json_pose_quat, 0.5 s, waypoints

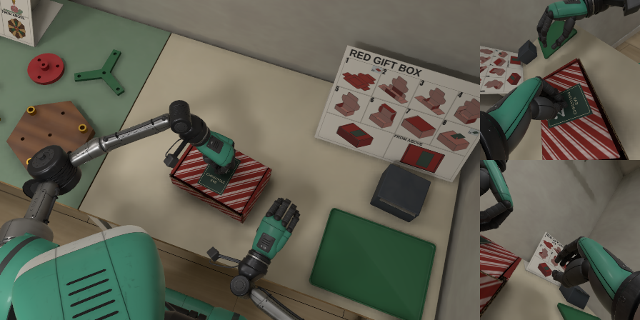R 461 -221 125, 86 -15 -49, 49 -7 87, 15, tips 15 31 124, 21 62 126, 4 62 125, -13 63 121, -27 65 110. L 515 -27 96, 0 5 -100, 0 100 5, 0, tips 14 -53 121, 22 -49 124, 4 -52 124, -13 -51 122, -28 -53 109. Base. Camera 91 -219 1226, 38 12 -92, 34 -94 2
{"right": {"position": [0.461, -0.221, 0.125], "rotation": [0.386, 0.658, 0.561, 0.322], "gripper": 0.015, "thumb": [0.015, 0.031, 0.124], "index": [0.021, 0.062, 0.126], "middle": [0.004, 0.062, 0.125], "ring": [-0.013, 0.063, 0.121], "little": [-0.027, 0.065, 0.110]}, "left": {"position": [0.515, -0.027, 0.096], "rotation": [0.002, 0.001, -1.000, -0.026], "gripper": 0.000, "thumb": [0.014, -0.053, 0.121], "index": [0.022, -0.049, 0.124], "middle": [0.004, -0.052, 0.124], "ring": [-0.013, -0.051, 0.122], "little": [-0.028, -0.053, 0.109]}, "base": [0.000, 0.000, 0.000]}

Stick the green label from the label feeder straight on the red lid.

{"right": {"position": [0.461, -0.221, 0.126], "rotation": [0.387, 0.658, 0.560, 0.322], "gripper": 0.016, "little": [-0.027, 0.064, 0.110]}, "left": {"position": [0.495, -0.024, 0.086], "rotation": [0.003, 0.000, -1.000, -0.026], "thumb": [0.020, -0.075, 0.107], "index": [0.019, -0.034, 0.117], "middle": [0.005, -0.044, 0.121], "ring": [-0.013, -0.052, 0.122], "little": [-0.028, -0.054, 0.109]}}
